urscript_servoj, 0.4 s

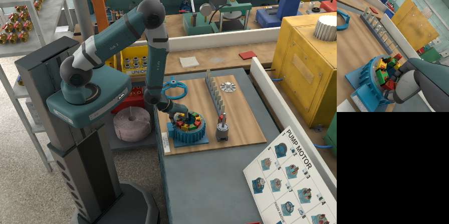R joints -51 52 137 -48 -6, 300 309 109, 8 -1 -100, 56 83 3, 18, tips 15 24 124, 15 70 125, 7 44 72. Torso joints 859. Base. Camera 891 -506 1113, -46 57 -68, 80 60 -4
servoj([-0.8828, 0.9118, 2.3902, -0.8415, -0.1106])
rq_move(208)
set_thumb([0.015, 0.024, 0.124])
set_index([0.015, 0.070, 0.125])
set_middle([0.007, 0.044, 0.072])
set_torso([0.859])
set_base([0.000, 0.000, 0.0000])

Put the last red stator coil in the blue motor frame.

servoj([-0.8826, 0.8509, 2.4198, -0.8106, -0.1106])
rq_move(209)
set_thumb([0.015, 0.023, 0.124])
set_index([0.015, 0.069, 0.125])
set_middle([0.007, 0.044, 0.074])
set_base([0.000, 0.000, -0.0001])
